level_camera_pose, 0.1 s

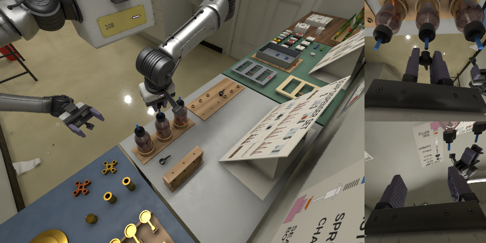R -344 457 364, 85 -1 -53, 53 0 85, 74. L -94 400 400, -13 97 23, -88 0 -48, 22. Base. Camera 608, -3 78 63, 100 3 0
R414614341585499447553500585074 L476600350487597523412500452022 B500500500

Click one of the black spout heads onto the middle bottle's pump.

L476600350487597523412500452000
